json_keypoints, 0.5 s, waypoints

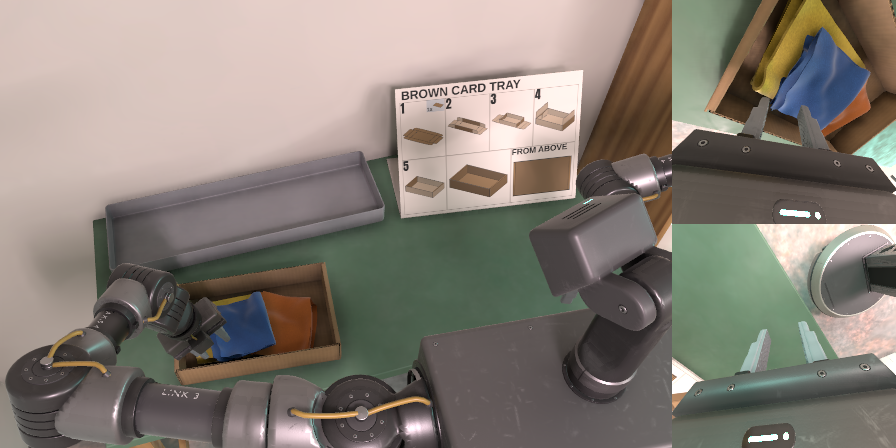R 404 -234 78, 0 0 -100, -95 30 0, 40. L 416 476 70, 12 -25 -96, 40 -87 28, 41. Base. Camera -204 322 1203, 60 -9 -79, -18 -98 -2
{"right": {"points": [404.3, -233.4, 198.3, 433.0, -242.5, 78.3, 375.5, -224.5, 78.3]}, "left": {"points": [400.9, 505.6, 185.3, 428.0, 449.0, 78.5, 403.3, 502.3, 61.5]}, "base": [0.0, 0.0, 0.000]}

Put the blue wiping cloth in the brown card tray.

{"right": {"points": [403.9, -233.4, 198.4, 432.7, -242.4, 78.4, 375.1, -224.5, 78.5]}, "left": {"points": [401.3, 503.3, 204.2, 427.9, 447.4, 96.5, 401.7, 503.6, 79.9]}}
